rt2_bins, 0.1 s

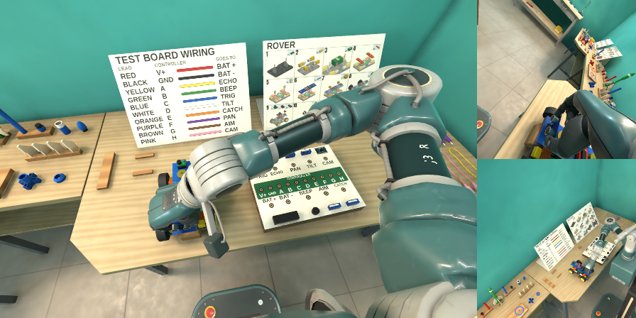R 291 89 894, 7 -1 -100, -1 100 -1, 23, tips 15 20 124, 14 73 125, 6 44 66, -10 42 58, -21 41 53. Base. Head -10 54. Camera 125 -14 1351, 57 -10 -81, -17 -99 0

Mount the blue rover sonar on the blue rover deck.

0 128 128 128 128 128 128 233 128 129 128 128 128 128 128 128 128 128 128 128 128 128 128 128 128 128 128 128
